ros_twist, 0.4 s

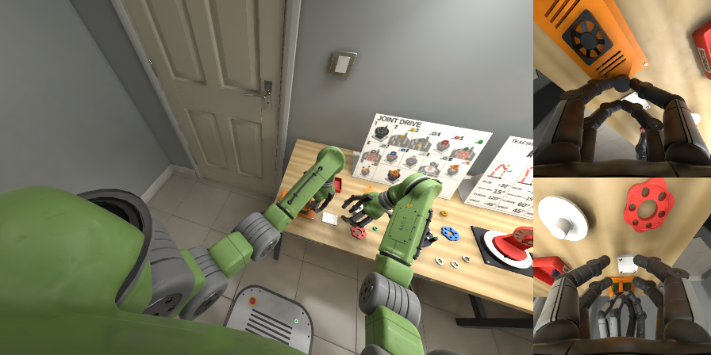R 517 -161 61, -1 46 -89, -100 -3 0, 31, tips 19 -24 147, 18 24 146, -18 23 146, -18 -23 147. L 510 -40 59, -4 -7 -100, 81 -58 0, 18, tips 18 16 145, 18 -17 146, -18 -5 145, -18 4 145. Base. Camera 105 26 699, 58 22 -79, 35 -94 0

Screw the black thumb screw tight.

right_twist: {linear: {x: 0.000, y: 0.000, z: 0.000}, angular: {x: 0.00, y: 0.00, z: 0.00}}
right_gripper: {position: 0.031}
right_thumb: {thumb_x: 0.000, thumb_y: 0.000, thumb_z: 0.000}
right_index: {index_x: 0.000, index_y: 0.000, index_z: 0.000}
right_middle: {middle_x: 0.000, middle_y: 0.000, middle_z: 0.000}
right_ring: {ring_x: 0.000, ring_y: 0.000, ring_z: 0.000}
left_twist: {linear: {x: -0.005, y: 0.005, z: 0.001}, angular: {x: 0.01, y: -0.01, z: -0.46}}
left_gripper: {position: 0.003}
left_thumb: {thumb_x: 0.000, thumb_y: 0.000, thumb_z: 0.000}
left_index: {index_x: 0.000, index_y: 0.000, index_z: 0.000}
left_middle: {middle_x: 0.000, middle_y: 0.000, middle_z: 0.000}
left_ring: {ring_x: 0.000, ring_y: 0.000, ring_z: 0.000}
cmd_vel: {linear: {x: 0.000, y: 0.000}, angular: {z: 0.000}}
